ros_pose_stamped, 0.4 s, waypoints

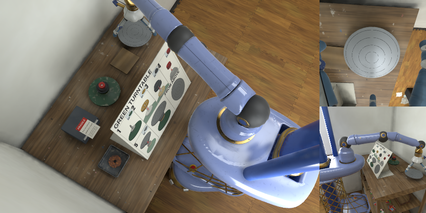R 668 -239 84, 0 0 -100, -46 -89 0, 142, tips 0 -106 129, 93 53 131, -92 54 131. Base. Camera 228 406 1231, 12 -29 -95, -88 -48 4
pose: {position: {x: 0.6678, y: -0.2387, z: 0.0838}, orientation: {x: 0.971, y: -0.238, z: 0.001, w: 0.001}}
gripper: {position: 0.1421}
thumb: {thumb_x: 0.0000, thumb_y: -0.1059, thumb_z: 0.1294}
index: {index_x: 0.0928, index_y: 0.0534, index_z: 0.1310}
middle: {middle_x: -0.0920, middle_y: 0.0535, middle_z: 0.1311}
base: {forward: 0.0000, left: 0.0000, turn_left: 0.000}

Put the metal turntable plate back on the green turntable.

pose: {position: {x: 0.6679, y: -0.2374, z: 0.0490}, orientation: {x: 0.971, y: -0.238, z: 0.002, w: 0.001}}
index: {index_x: 0.0925, index_y: 0.0531, index_z: 0.1305}
middle: {middle_x: -0.0921, middle_y: 0.0537, middle_z: 0.1309}
